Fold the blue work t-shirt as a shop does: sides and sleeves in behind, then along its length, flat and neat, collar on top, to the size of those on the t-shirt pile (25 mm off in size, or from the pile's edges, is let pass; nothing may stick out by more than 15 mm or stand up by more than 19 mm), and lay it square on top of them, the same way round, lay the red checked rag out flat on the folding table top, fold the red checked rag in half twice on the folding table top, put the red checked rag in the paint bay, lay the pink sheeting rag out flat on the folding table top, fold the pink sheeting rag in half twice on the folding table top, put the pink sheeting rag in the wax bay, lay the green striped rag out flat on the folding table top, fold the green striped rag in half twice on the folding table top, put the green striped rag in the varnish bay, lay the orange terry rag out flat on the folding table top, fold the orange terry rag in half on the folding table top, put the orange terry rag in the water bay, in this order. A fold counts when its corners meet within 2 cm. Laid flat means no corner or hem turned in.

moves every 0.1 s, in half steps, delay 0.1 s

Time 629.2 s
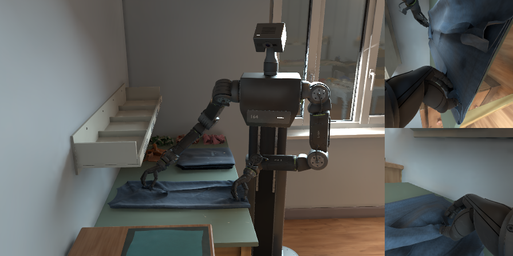C518 R438707651483580442407468483034t513516604i518562605m503563605r489559603l476563592e520635704 L554711619501574433600498499034t512484604i518437605m504438605r489441603l476436592e645660618

hold
Ri500499500m500499500 Li500502500r500499500
Li500501500
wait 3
L502502496
hold
hold
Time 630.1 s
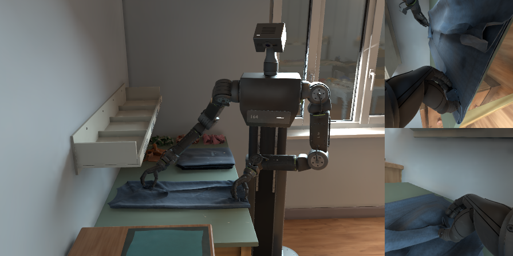C518 R438707651483580442407468483035t513516604i517563605m503563605r490563602l476564592e520635705 L554711619501574433600498499034t512484604i518437605m503437606r490437602l477436592e645660618

L501500498
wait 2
R501494507502500501500 L499494506503500499500
R501490516506500501500 L498490514507500499500
R502486525511502501500 L498482523513500500500
R504482530515502500500 L500476529520500500500
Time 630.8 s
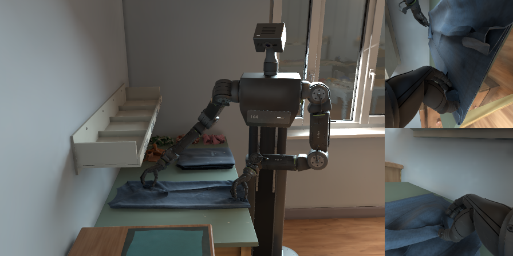C518 R438706654483581445407468482035t513516604i517563605m503563605r490563602l476564592e521633706 L554710621501576436600498499034t512484604i518437605m503437606r490437602l477436592e645661619

R509476524518500500500 L501468522524500500500
R514468513522498501500 L501462512529500500500
R521464503524498500500 L502460501533500500500
R529462498524498500500 L502460492533498500500
R539462496525498498500 L503460488533498500500
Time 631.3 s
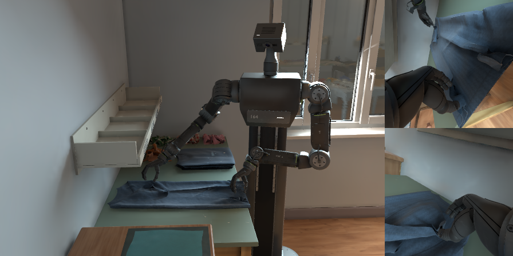C518 R441700657483589458407471477035t513516604i517563605m503563605r490563602l476564592e523626712 L554703624501588452600498498034t512484604i518437605m503437606r490437602l477436592e647660618

R549460494525498498500 L503460484533498500500
R561460493525498498500 L502460477533498500500
R568460492525496498500e541464526 L503462470532498502500e506492459
R576460493524496496500e560480517 L503464461532498502500
R580460493524496496500e580492509 L502466457532498502500
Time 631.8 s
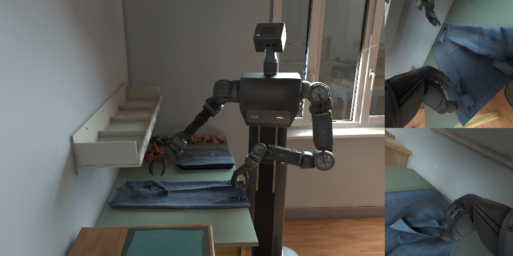C518 R455692657484596476407477470035t513516604i517563605m503563605r490563602l476564592e530619718 L554695619501597476600499500034t512484604i518437605m503437606r490437602l477436592e649659611

R578464494522496495500e583502501 L503470455528498502500
R569468495518496495500e575504495 L504474458523498502500
R553476496512496497500 L503482466517498501500
R539484496510498498500 L501486474513498501500
R523492498 L500494485
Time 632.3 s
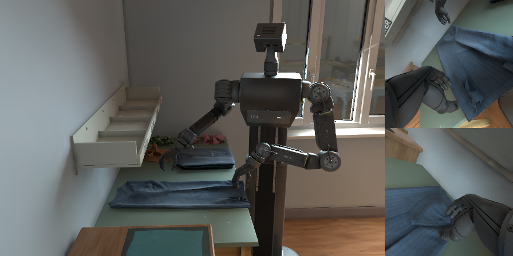C518 R466686656487598486407483466034t513516604i517563605m503563605r490563602l476564592e545619717 L554691613500599490600500501034t512484604i518437605m503437606r490437602l477436592e651657603

L502496492503500499500
R504498500 L502500496
hold
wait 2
B499501498
B498503493
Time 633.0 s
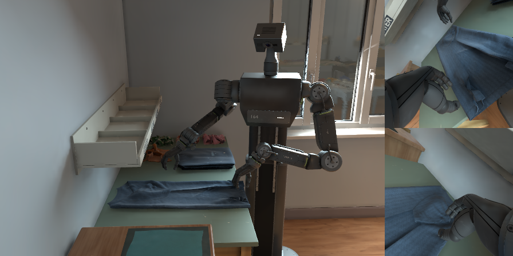C518 R468686657487598487407483466034t513516604i517563605m503563605r490563602l476564592e546619717 L554690612501600491600499500034t512484604i518437605m503437606r490437602l477436592e651657602

B495506485
B492509477
B490512469
B488515462
B485518455
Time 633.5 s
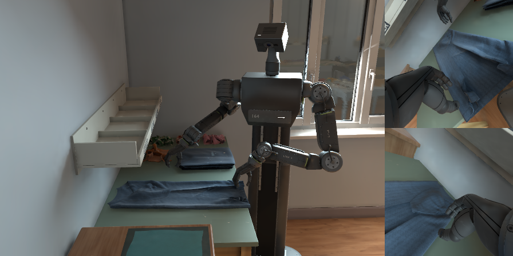C518 R474686671486598488405483475034t513516604i517563605m503563605r490563602l476564592e558619724 L557690619500600491600499491034t512484604i518437605m503437606r490437602l477436592e652657600

B483521448
B482524441
B480527435
B478529431
B477530427
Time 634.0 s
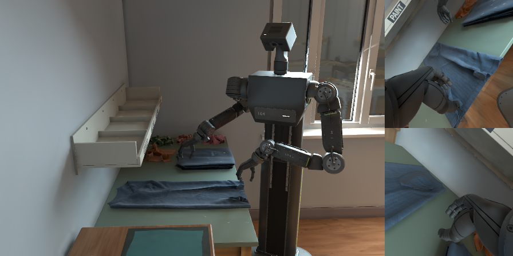C518 R497686703484598492401483497034t513516604i517563605m503563605r490563602l476564592e590619736 L565691633498600491595499469034t512484604i518437605m503437606r490437602l477436592e654657594

B476532422
B475533419
B474534417
B474535416
B474535415
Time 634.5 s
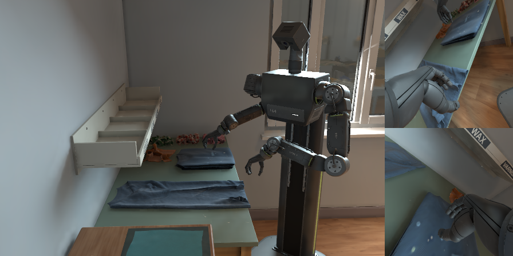C518 R531686733482598496404483523034t513516604i517563605m503563605r490563602l476564592e635619740 L579690648496600492584499445034t512484604i518437605m503437606r490437602l477436592e654657586

B474535414
B474535415
B475535417
B475533420
B476532423
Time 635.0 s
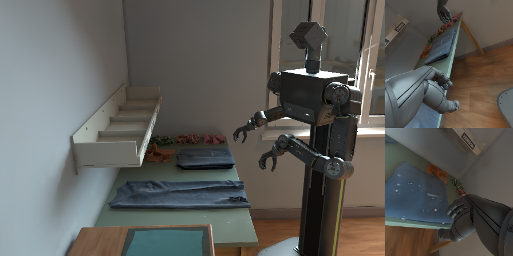C518 R581686756482598502416483551034t513516604i517563605m503563605r490563602l476564592e681619731 L600690660493600494563499422034t512484604i518437605m503437606r490437602l477436592e652657578

B477530426
B479529430
B480526436
B482524442
B483521448
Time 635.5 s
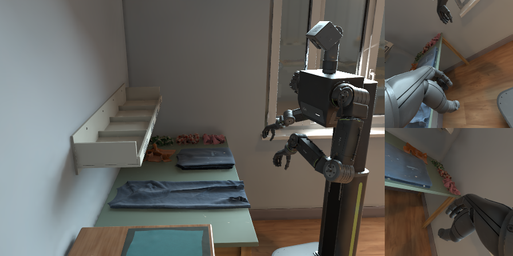C518 R628686762483598507433483573034t513516604i517563605m503563605r490563602l476564592e714619713 L620690664492600496539500408034t512484604i518437605m503437606r490437602l477436592e648657572

B485518454
B488515462
B490512469
B492509477
B495506485
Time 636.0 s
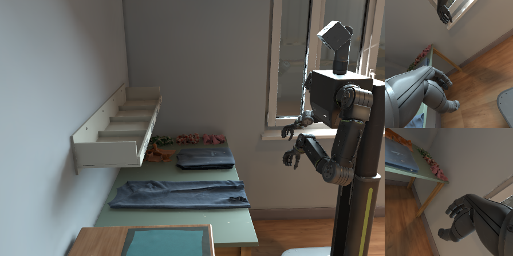C518 R651686760484598509444483581034t513516604i517563605m503563605r490563602l476564592e730619700 L631690665491600497526500404034t512484604i518437605m503437606r490437602l477436592e646657569

B498503493
hold
hold
hold
hold
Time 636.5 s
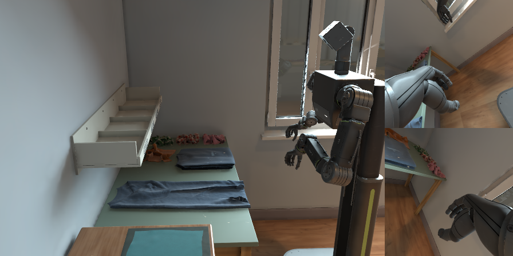C518 R653686760484598509445483582034t513516604i517563605m503563605r490563602l476564592e731619699 L631691665492600497525499403034t512484604i518437605m503437606r490437602l477436592e645657569

hold
R491500491500496500500r500498500l500499500 L496500489500496500500t500499500i500501500m500501500r500502500l500501500
R479500484499494497500t501508499i500496500m500498500 L490502480501494498500t501492499i500504499m500503499
R460502468498488495500t500502500i500499500 L481502465501488498500t500498500i500502500m500502500
R444502454499482493500t500508499i500497500m500497500 L473500450502482496500t501492499i500504500m500503500
